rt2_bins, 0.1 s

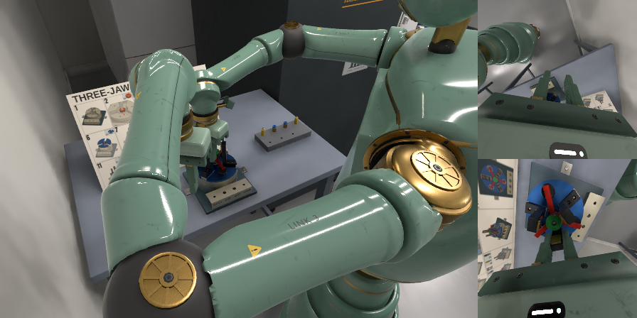R 494 29 130, 0 0 -100, -100 8 0, 19. L 399 262 277, -1 0 -100, 96 28 -1, 28. Base. Camera 136 562 685, 33 -67 -67, -90 -44 0

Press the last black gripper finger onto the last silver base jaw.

0 128 128 128 128 128 128 254 128 128 128 128 128 128 189 128 128 128
